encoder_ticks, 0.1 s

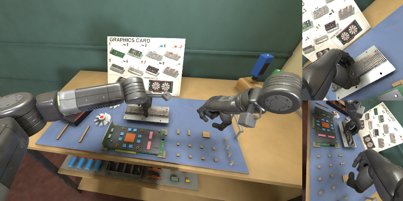R joints 128 50 -124 116 96 -37 12, 473 -139 123, 0 0 -100, 64 77 0, 7, tips 18 31 107, 18 63 108, 7 43 74, -10 40 66, -21 39 60. L joints 88 33 -87 100 47 -75 71, 576 101 53, 0 0 -100, -100 1 0, 39, tips 16 -19 124, 21 -73 125, 4 -73 125, -12 -73 121, -28 -69 110. Torso joints 205. Base. Camera 147 12 516, 73 12 -68, 14 -99 -2
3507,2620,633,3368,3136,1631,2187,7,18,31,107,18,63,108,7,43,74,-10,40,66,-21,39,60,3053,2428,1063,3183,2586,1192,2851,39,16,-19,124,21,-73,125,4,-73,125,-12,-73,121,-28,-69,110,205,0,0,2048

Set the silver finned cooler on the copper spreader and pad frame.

3507,2621,633,3368,3136,1631,2187,7,18,31,107,18,63,108,7,43,74,-10,40,65,-21,39,60,3061,2432,1069,3188,2600,1191,2835,24,16,-37,120,21,-62,123,4,-68,124,-12,-71,121,-27,-69,110,205,0,0,2048
